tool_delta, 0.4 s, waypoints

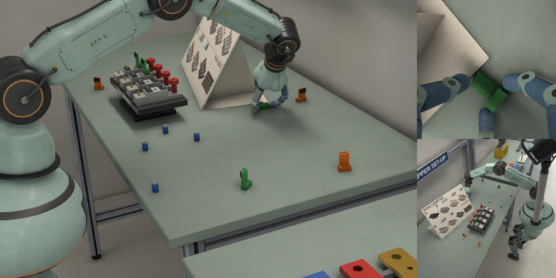R 110 703 1693, -19 87 46, 34 50 -80, 41, tips 0 -29 147, 25 14 146, -24 14 146. Base. Camera 724, -3 43 90, 100 6 0

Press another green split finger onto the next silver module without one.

R500503505500500500484t500508499i493496500m507497500 B500500500
